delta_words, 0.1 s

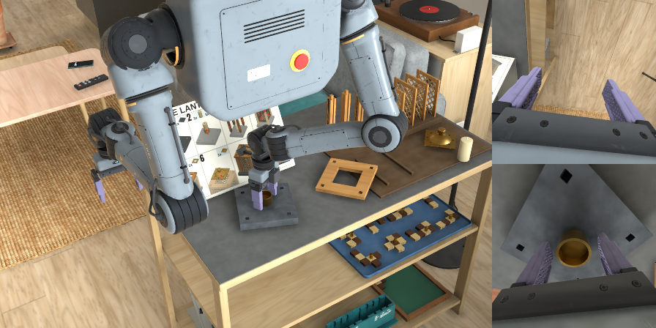R -1 1100 1347, 0 100 0, 55 0 83, 69. L -389 957 1230, 0 100 0, -88 0 -48, 94. Base. Camera 1966, -3 59 81, 100 5 0

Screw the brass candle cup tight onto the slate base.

R left 1 away 1 ccw 14 L right 0 B500500500
